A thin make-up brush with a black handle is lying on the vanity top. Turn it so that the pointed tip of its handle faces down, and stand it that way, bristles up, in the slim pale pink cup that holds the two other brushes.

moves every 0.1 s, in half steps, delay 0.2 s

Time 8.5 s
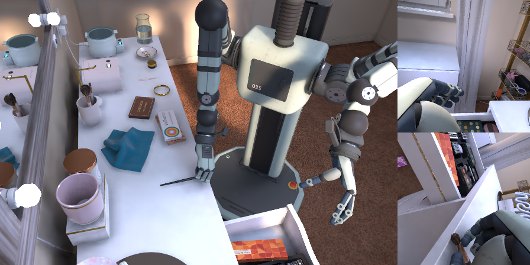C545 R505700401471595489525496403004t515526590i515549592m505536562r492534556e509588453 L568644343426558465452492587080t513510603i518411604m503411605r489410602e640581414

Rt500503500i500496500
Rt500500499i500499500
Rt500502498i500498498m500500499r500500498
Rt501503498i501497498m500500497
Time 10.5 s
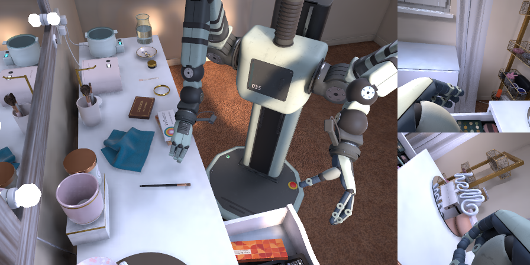C545 R489676395474591468500467406000t515531589i516543590m505537557r492535551e501578470 L567643343427558464452492587080t513510603i518411604m503411605r489410602e640581414

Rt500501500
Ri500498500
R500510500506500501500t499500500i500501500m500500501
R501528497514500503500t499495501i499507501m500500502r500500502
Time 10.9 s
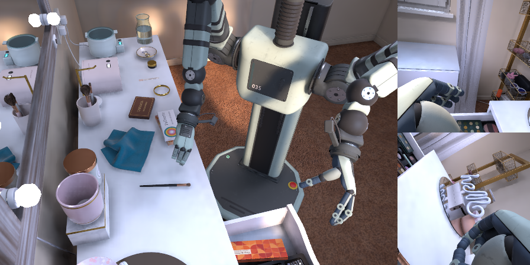C545 R489676395474591469501468405000t515532590i516542591m505537557r492535551e502578468 L568644343427558465452492587080t513510603i518411604m503411605r489410602e640581415

R500548493524498504500t499491501i498514501m500501503r500499504
R498562489531498504500t500489502i498514501m500501503r500499504
R497562488532498506500m500500502
R499554491527498505500t500497500
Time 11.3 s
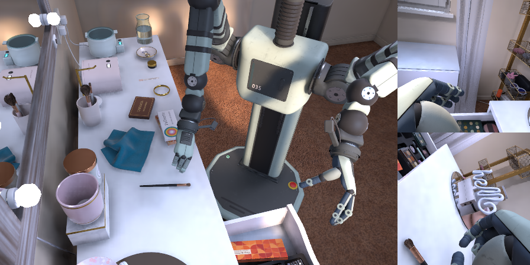C545 R489685394472594483502483401010t514524591i515554592m505538559r492534554e504582461 L568644343427558465452492587080t513510603i518411604m503411605r489410602e640581414

R500542496517500504500m500499502
R500532500t500500499m500499502
R499520503
hold
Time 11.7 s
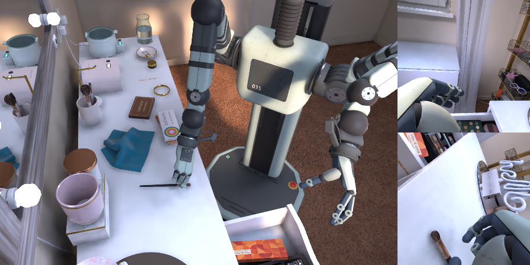C545 R489694393469595496503496400014t514521591i514558592m505537561r492534555e506587455 L568644343427558465452492587080t513510603i518411604m503411605r489410602e640581415

R498500501
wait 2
R499502503
R498506501500498500500
R498510501
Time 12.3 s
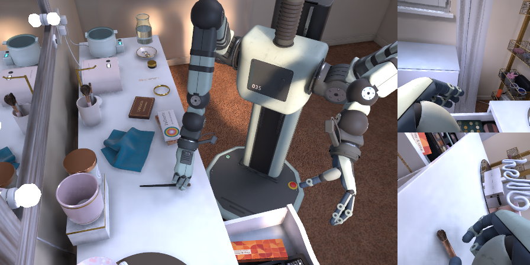C545 R489696392469595496503496400014t514521591i514558592m505536562r492534555e506589453 L568644343427558465452492587080t513510603i518411604m503411605r489410602e640581415

R498510501
R499510503
R499510503
R499510503
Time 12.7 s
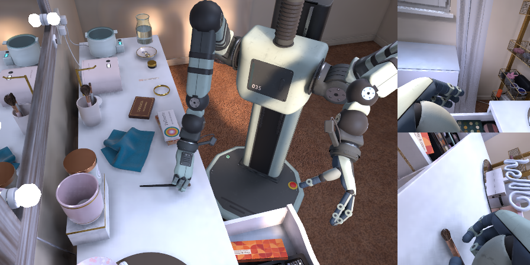C545 R489698392469595495504496400014t514521591i514558592m505536562r492534555e505590452 L568644343427558465452492587080t513510603i518411604m503411605r489410602e640581415

R498510501
R498510501
R499510503
R499498503
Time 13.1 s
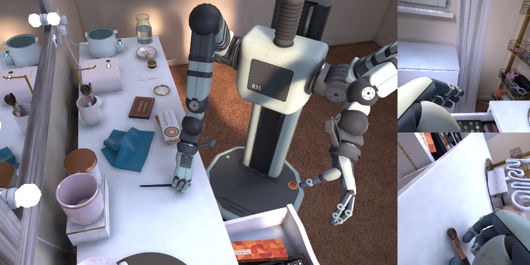C545 R489701392469595495504496400014t514521590i514558592m505536562r492534555e505592450 L568644343427558465452492587080t513510603i518411604m503411605r489410602e640581415

hold
hold
hold
hold
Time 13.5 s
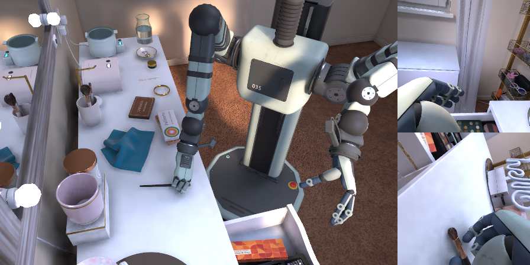C545 R489701392469595495504496400014t514521590i514558592m505536562r492534555e505592450 L568644343427558465452492587080t513510603i518411604m503411605r489410602e640581414

hold
Rt500503500i500497500
Rt501505500i501495500
Ri501495500
Ri500495500
R501500502i500495500
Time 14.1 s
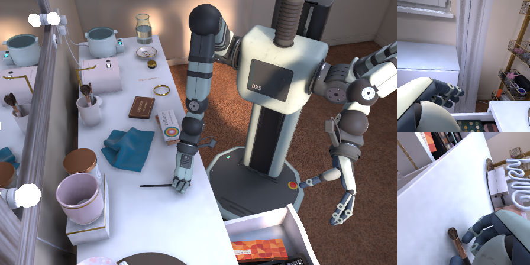C545 R489700392469595495504496400009t514524590i515555592m505536562r492534555e505591450 L568644343427558465452492587080t513510603i518411604m503411605r489410602e640581415

Rt500501500i501495500
R499502503t500502500i501495500
Rt500503500i501495500
Ri500495500
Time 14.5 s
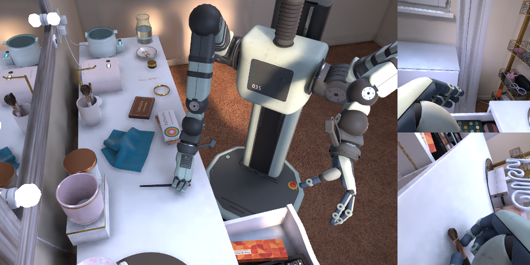C545 R489700392469595495504496400004t515526590i515549592m505536562r492534555e505592450 L568644343426558465452492587080t513510603i518411604m503411605r489410602e640581415

R499502503t499503500i500495500
Rt500500499i500499500
Rt500502498i500498498m500500498r500500499
Rt501503498i501497498m500500497r500500497
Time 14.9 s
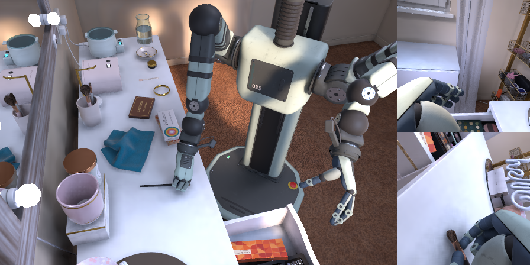C545 R489700392469595495504496400000t514528591i516545592m505536562r492534555e505592450 L568644343426558465452492587080t513510603i518411604m503411605r489410602e640581414

Rt501505498i501496498
Rt501504499m500500497
Rt500504499r500500498
Rm500500497r500500498
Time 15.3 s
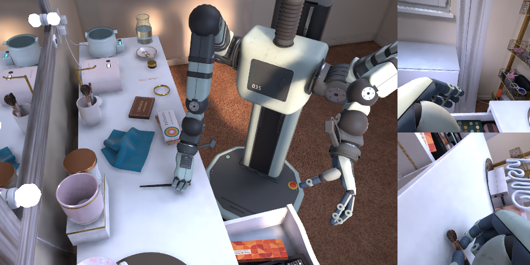C545 R489701392469595495504496400000t515529590i516545591m505537560r492534553e505592450 L568644343427558465452492587080t513510603i518411604m503411605r489410602e640581414

R499496503r500500498
R499490503
R497478502t500503499i500497499m500500498r500501498
R490462499t500502500i500498499m500501499r500501499
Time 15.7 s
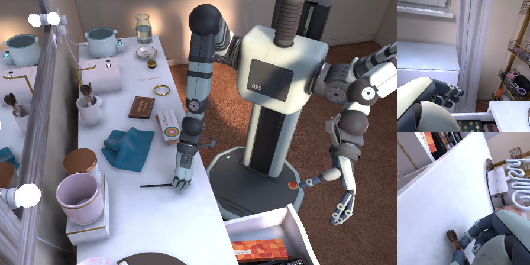C545 R489700392469595495504496400000t515529590i516545591m505537556r492534550e505591451 L568644343427558465452492587080t513510603i518411604m503411605r489410602e640581415

R483450496497502499500r500501500
R477442498490508499500m500500501
R473438503482514497500t501502499r500500501
R468436506473520495500
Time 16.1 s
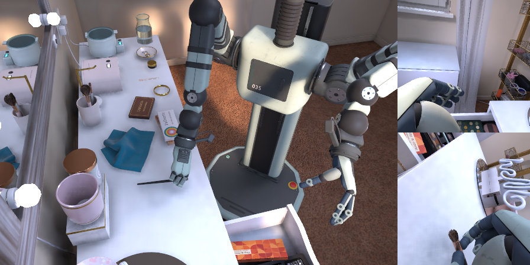C545 R486692391469595494503495400000t514529590i516545592m505537555r492535549e505587454 L568644343426558465452492587080t513510603i518411604m503411605r489410602e640581415

R468436508469524496500
R465438512468524494500
R466438514468524494500
R464442518469524496500
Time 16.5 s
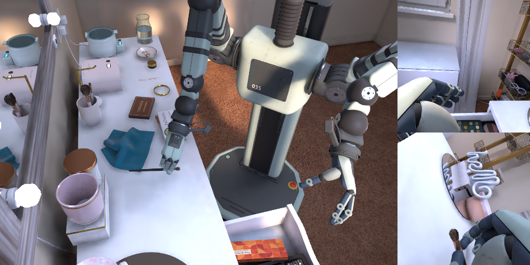C545 R480679392470594481488477404000t515529590i516545592m505537556r492535550e504581462 L568644343427558465452492587080t513510603i518411604m503411605r489410602e640581415

R462444519469524496500
R463444521469526496500
R463444523468526494500
R464446525467524497500
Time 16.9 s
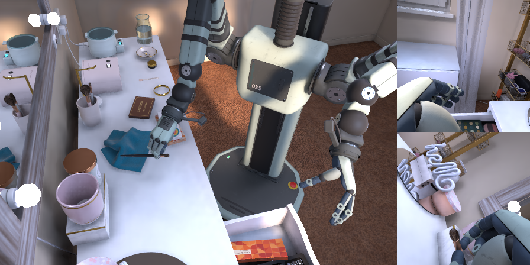C545 R471666395468588464468454417000t515529590i516545592m505537556r492535550e504576471 L568644343427558465452492587080t513510603i518411604m503411605r489410602e640581414

R462448526467524497500
R460448527469524496500
R459450528469524496500
R460450530469524496500
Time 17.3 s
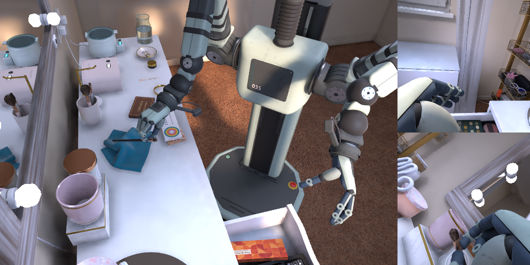C545 R464656399464580452455440434000t515529590i516545592m505537556r492535550e505574475 L568644343427558465452492587080t513510603i518411604m503411605r489410602e640581414

R461452532469524496500
R459452533468526494500
R460454534468526494500
R458456535467524497500
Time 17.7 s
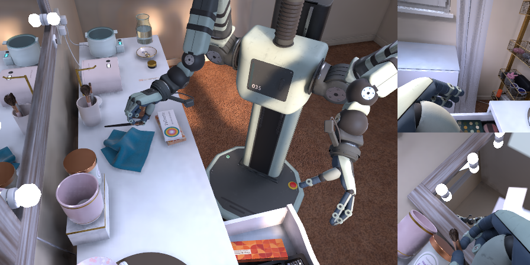C545 R454644405457568441442429460000t515529590i516545592m505537556r492535550e510573476 L568644343427558465452492587080t513510603i518411604m503411605r489410602e640581414

R458458535467524497500t500503499i501496499m500500501
R460458537469524496500i501496498
R458458538468526494500m500500499
R457460541466526495500i500497499m500500499
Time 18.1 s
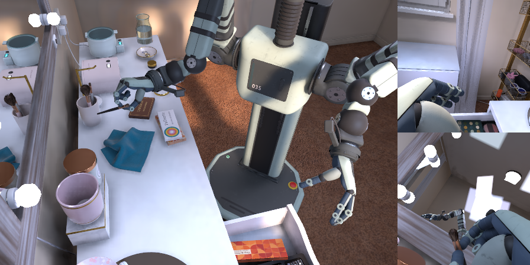C545 R447636411449557436436425484000t515529590i516545592m505537556r492535550e513574473 L568644343427558465452492587080t513510603i518411604m503411605r489410602e640581414

R459464540467524497500m500500501
R458464543469524496500m500500501
R459464544468526494500
R459464547468526494500
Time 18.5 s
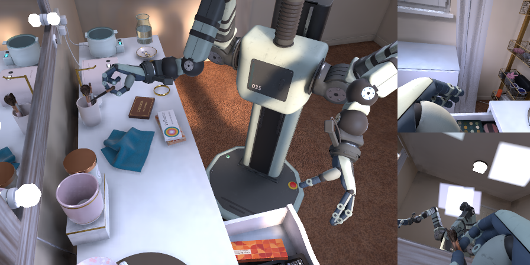C545 R437627420438543434433428516000t515529591i516545592m505537557r492535550e514575469 L568644343427558465452492587080t513510603i518411604m503411605r489410602e640581414

R459468547469526496500
R459470547469524496500
R459474547469524496500
R461474550467524497500
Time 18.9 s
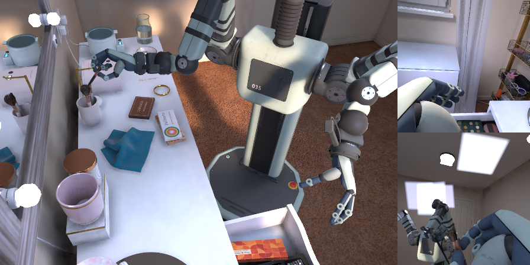C545 R429620428429532438435436541000t515529591i516545592m505537557r492535550e513575469 L568644343427558465452492587080t513510603i518411604m503411605r489410602e640581414

R462476552469524496500e499504494
R461478555468526494500e501504494
R464482556468526494500
R466488559469526496500
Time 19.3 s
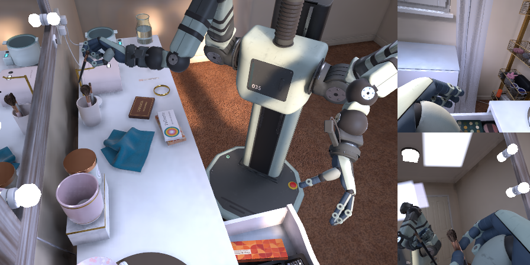C545 R420615438419521445443450565000t515529591i516545592m505537557r492535550e511575470 L567644343427558465452492587080t513510603i518411604m503411605r489410602e640581414

R467494561469524496500e482502502
R470500561469524496500e493504493
R477508561469524496500e490506492
R484518562469524496500
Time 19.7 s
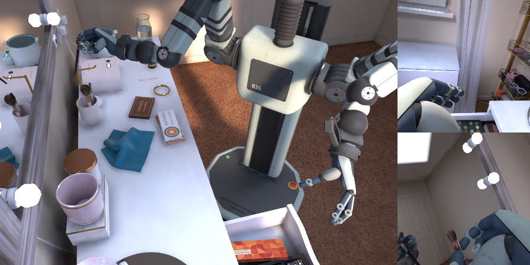C545 R413612451411513456455469583000t515529591i516545592m505537557r492535550e508575471 L567644343427558465452492587080t513510603i518411604m503411605r489410602e640581415

R493528556469524496500
R500532549473522495500e492510484
R506534539479516497500e502512477
R509532530485512498500e500510481
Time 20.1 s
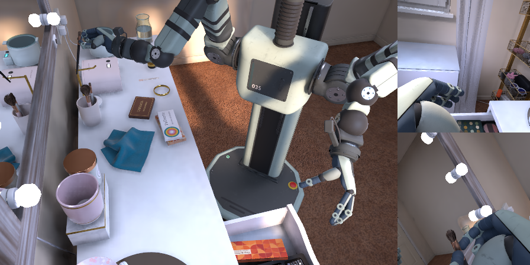C545 R410616463405507470469490595000t515529591i516545592m505537557r492535550e505576470 L567644343427558465452492587080t513510603i518411604m503411605r489410602e640581414

R509524522
R505512511
R501504506499500498500
hold
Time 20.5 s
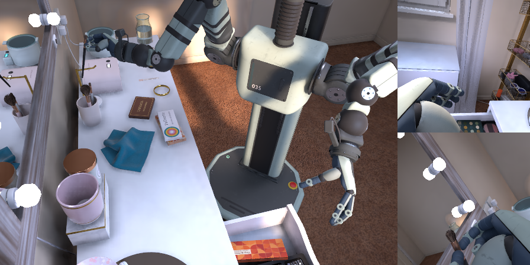C545 R411622469403506476476499597000t515529591i516545592m505537557r492535550e505578467 L567644343427558465452492587080t513510603i518411604m503411605r489410602e640581414

hold
R498514497500498500500
R496528493503494501500
R494542494504492500500
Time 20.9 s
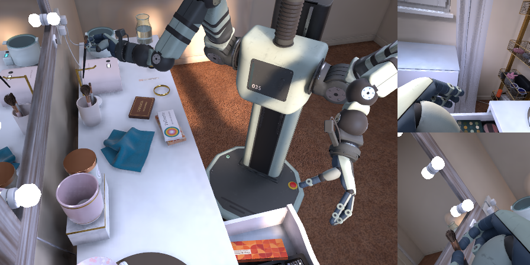C545 R411623469403506476476499597000t515529591i516545592m505537557r492535550e505578467 L568644343427558465452492587080t513510603i518411604m503411605r489410602e640581414

R496546498503494501500
R498542501
R501532502
R501516502
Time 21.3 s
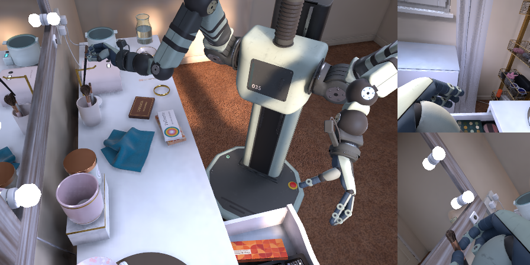C545 R410632467404507472472497596000t515529591i516545592m505537557r492535550e501582463 L567644343427558465452492587080t513510603i518411604m503411605r489410602e640581414

hold
R501500502
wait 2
R501506502e500508500 L501506502e500510496
R501520502e500522500 L501520502e500522496
